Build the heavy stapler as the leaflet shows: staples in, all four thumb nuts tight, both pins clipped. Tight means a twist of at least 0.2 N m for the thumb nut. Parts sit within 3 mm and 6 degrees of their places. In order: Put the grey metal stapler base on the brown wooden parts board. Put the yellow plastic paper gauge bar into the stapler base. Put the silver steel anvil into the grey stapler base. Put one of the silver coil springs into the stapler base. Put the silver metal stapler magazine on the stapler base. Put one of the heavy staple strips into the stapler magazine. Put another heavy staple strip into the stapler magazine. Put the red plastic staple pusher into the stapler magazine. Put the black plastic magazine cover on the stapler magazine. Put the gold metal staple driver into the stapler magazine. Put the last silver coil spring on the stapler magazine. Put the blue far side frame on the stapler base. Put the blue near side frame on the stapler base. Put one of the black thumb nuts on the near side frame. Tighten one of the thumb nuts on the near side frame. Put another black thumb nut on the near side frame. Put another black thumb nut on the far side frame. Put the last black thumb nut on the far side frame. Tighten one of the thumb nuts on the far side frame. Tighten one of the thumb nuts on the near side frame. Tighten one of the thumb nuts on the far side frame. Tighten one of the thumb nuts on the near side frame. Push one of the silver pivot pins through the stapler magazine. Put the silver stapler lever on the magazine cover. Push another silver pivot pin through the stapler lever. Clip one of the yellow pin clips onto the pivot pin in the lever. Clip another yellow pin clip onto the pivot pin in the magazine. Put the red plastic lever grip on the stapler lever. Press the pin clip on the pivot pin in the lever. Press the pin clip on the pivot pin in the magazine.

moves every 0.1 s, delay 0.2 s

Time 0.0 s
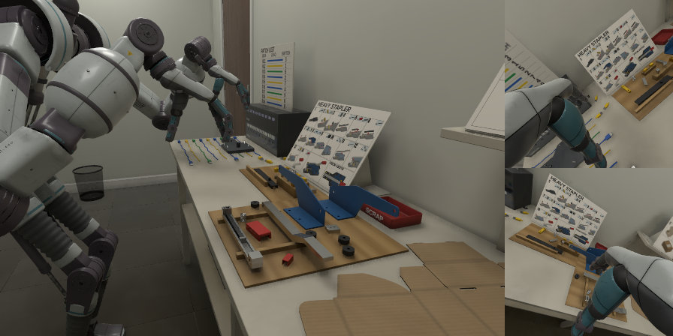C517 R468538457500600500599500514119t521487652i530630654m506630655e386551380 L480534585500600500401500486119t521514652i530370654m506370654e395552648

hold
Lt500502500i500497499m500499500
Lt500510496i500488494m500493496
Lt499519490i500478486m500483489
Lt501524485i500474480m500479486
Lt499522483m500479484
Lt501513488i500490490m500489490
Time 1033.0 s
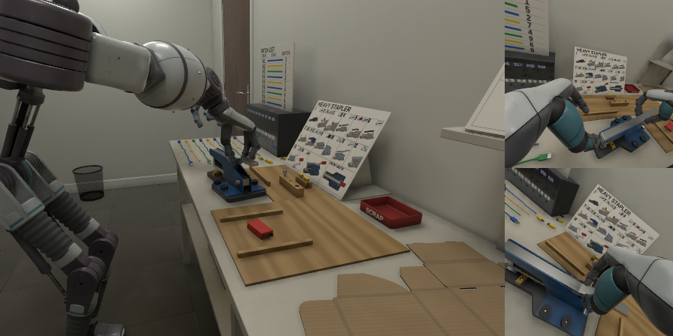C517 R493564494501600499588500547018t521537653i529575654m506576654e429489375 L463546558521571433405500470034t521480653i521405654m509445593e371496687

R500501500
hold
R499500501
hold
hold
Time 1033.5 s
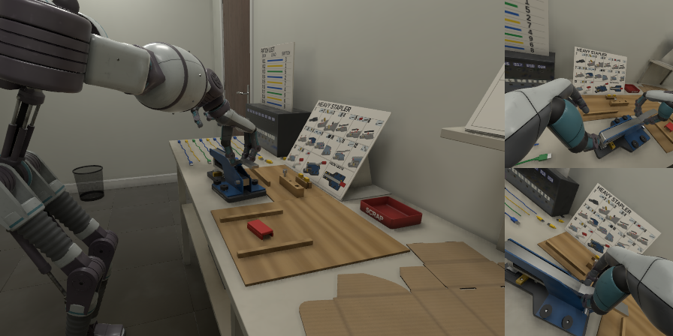C517 R493565494500600500588500547018t521537653i529575654m506576654e428490375 L463546558521571433405500470034t521480653i521405654m509445593e371496687

hold
hold
hold
Rm500493497
hold
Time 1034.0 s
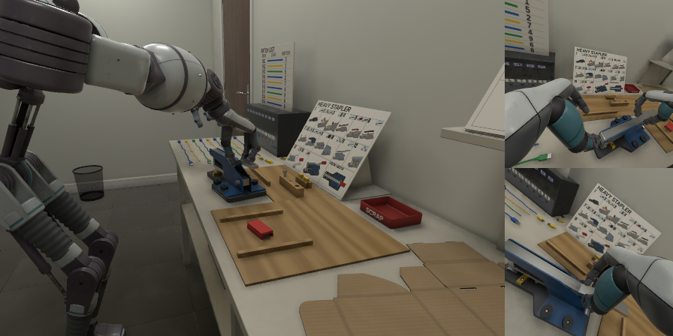C517 R493565494500600500588500547017t521537653i529575654m506575654e428490375 L463546558521571433405500470034t521480653i521405654m509445593e371496687

hold
hold
hold
hold
hold
hold
hold
hold
hold
R500499499
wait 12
R500500499t501510498i500493498m500496499
Rt500501500i500499500m500499500
Rt500499500i500501500m500501500
hold
Rt500500499i500501500m500501500
Rt500499500m500501500
Rt500496500i500504500m500505500
Rt500491500i500511499m500511499
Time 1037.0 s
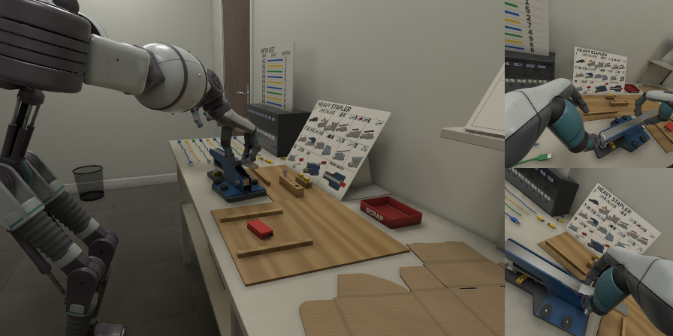C517 R493565494500600500588500547022t521535653i529577655m505577654e428490375 L463546558521571433405500470034t521480653i521405654m509445593e371496687

Ri500512499m500510500
Rt500496500i500508500
Ri500502501
hold
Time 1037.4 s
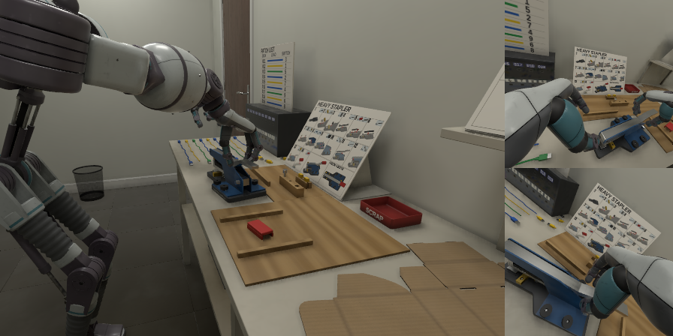C517 R493565494500600500588500547040t521527653i529588654m505587654e428490375 L463546558521571433405500470034t521480653i521405654m509445593e371496687

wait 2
R500499500
R500497500
R500493499
R501489498
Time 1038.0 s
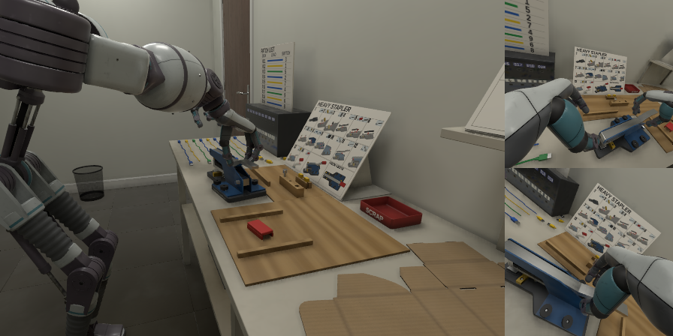C517 R493565494500600500588500547040t521528653i529588655m505588654e428490375 L463546558521571433405500470034t521480653i521405654m509445593e371496687

R502486498501500500500e498491498
R504484499503500501500
R509483501506500504500
R514486502510500507500
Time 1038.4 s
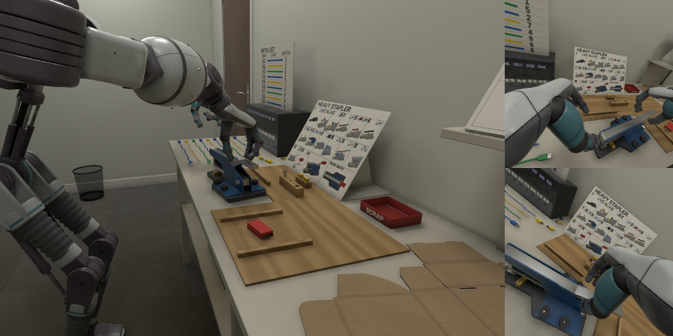C517 R494560493500600501588500547040t521528653i529588655m505588654e427488374 L463546558521571433405500470034t521480653i521405654m509445593e371496687

R519488503514501508500
R520489503515501508500
R517490503513501507500
R512493502509500505500
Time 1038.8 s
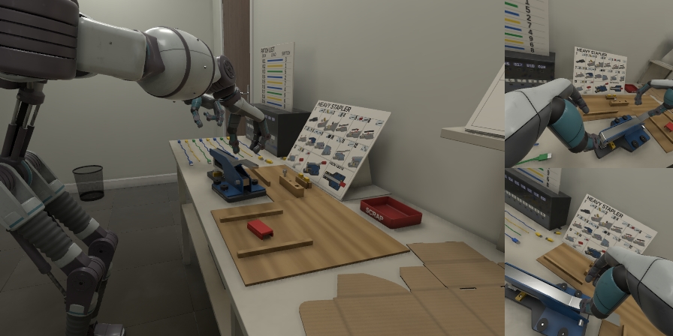C517 R499555495491598516588500547040t521528653i529588655m505588654e426486373 L463546558521571433405500470034t521480653i521405654m509445593e371496687

R506496502506500502500
R503498501
R501500500501501500500
hold
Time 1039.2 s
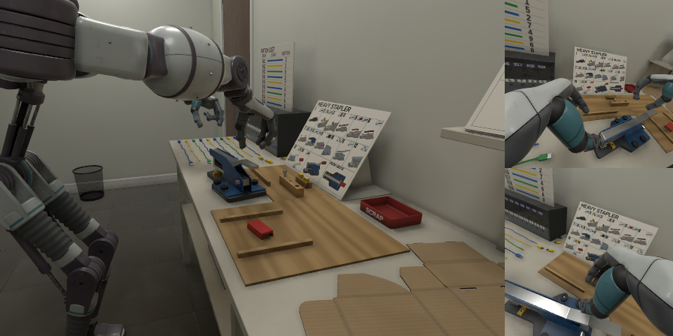C517 R503552496485595527588500547040t521528653i529588655m505588654e426486373 L463546558521571433405500470034t521480653i521405654m509445593e371496687

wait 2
Rt501497501i500505501m501496498
Rt500485502i498518502m501481486
Rt500470502i495528501m502471466
Rt500466499i493535497m502471447
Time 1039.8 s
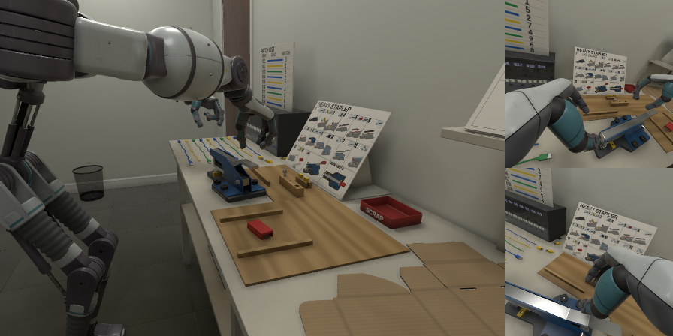C517 R504552496485595528589500546041t521527653i529589655m506588654e426486373 L463546558521571433405500470034t521480653i521405654m509445593e371496687

Rt501473497i494525496m502487457
Rm501496474
Rm500499490
Rm500499496
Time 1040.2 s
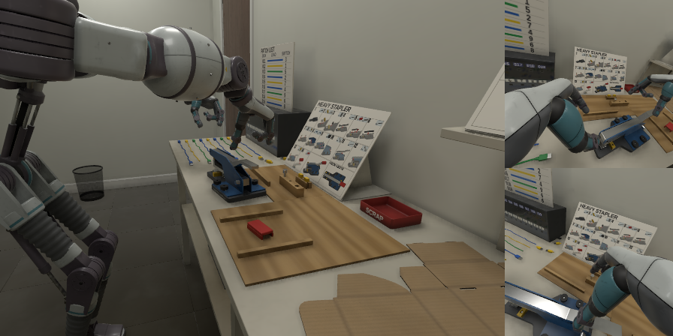C517 R504552496486595528589500546077t521493654i523626654m508555603e426486373 L463546558521571433405500470034t521480653i521405654m509445593e371496687

hold
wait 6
R504502501502500501500t499508501i499496501
R509505503505500502500t499511501i499493501
R518510507509500505500t500513501i500491501e509505507
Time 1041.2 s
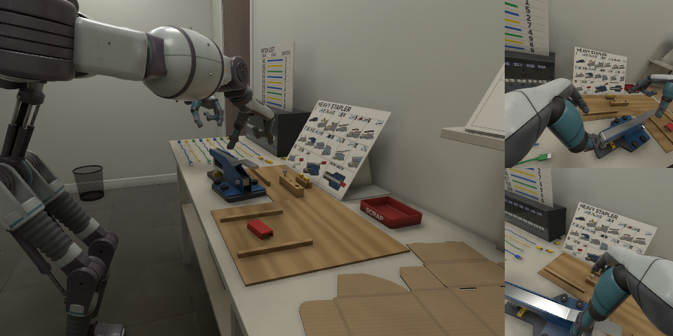C517 R504552496486595528589500546084t522487652i522627653m508555593e426486373 L463546558521571433405500470034t521480653i521405654m509445593e371496687

R526514510513501507500t500512500i500491499
R532516511515502508500t500511500i500495498
R534517511516502508500t500511500
R534519511516501508500t500511500i500497499
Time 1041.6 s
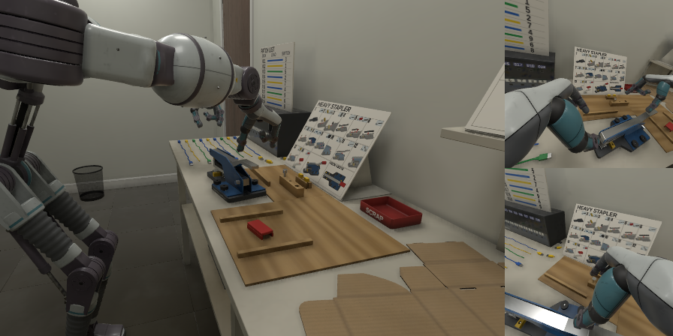C517 R510555499480590538589500546063t522501653i521615657m508555593e429489376 L463547558521571433405500470034t521480653i521405654m509445593e372496687

R533520511517501508500t500512500i500494500
R530520511516502508500t500510500i500491500
R526521510515502507500t500510500i500489500
R518520507513502506500t500509500i500489500
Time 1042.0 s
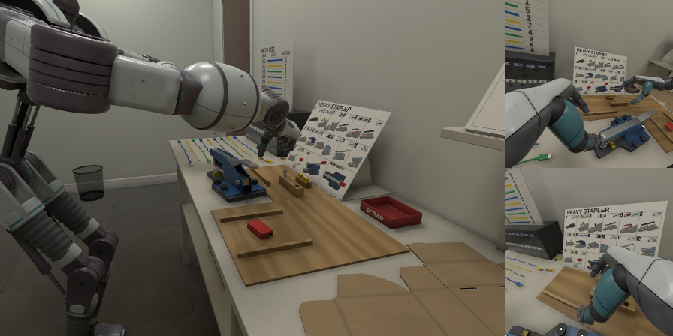C517 R523562505470577557589501545047t522514653i521609655m508555593e435500383 L463546558521571433405500470034t521480653i521405654m509445593e372496687

R511519503511501505500t500508500i501489500e500528513
R506517501509501503500t500508500i501489500
R504517501507501503500t500508500i501489500
R502515501505501503500t500503500
